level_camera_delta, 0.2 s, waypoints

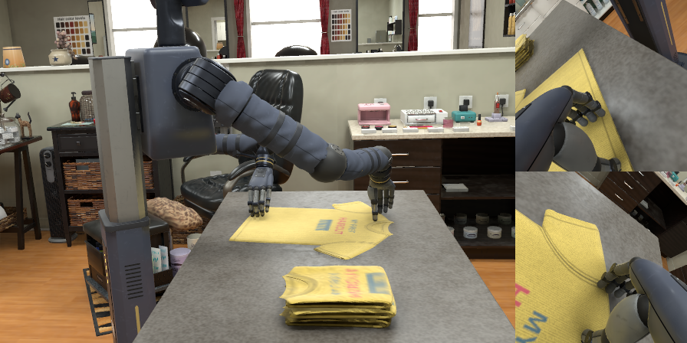R 343 527 1632, 0 100 0, 27 0 96, 60, tips 15 9 124, 21 84 126, 4 85 125, -12 85 122, -27 87 110. L -24 527 1721, 0 100 0, 25 0 97, 60, tips 15 -9 125, 21 -84 126, 4 -85 125, -12 -85 122, -28 -87 109. Base. Camera 543, -1 23 97, 100 4 0

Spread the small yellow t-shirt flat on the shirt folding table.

R500501500500500500495t501504500i500497500m500496500r500496500l500497500 L500501500500500500495t501497500i500503500m500504500r500504500l500504500 B500500500
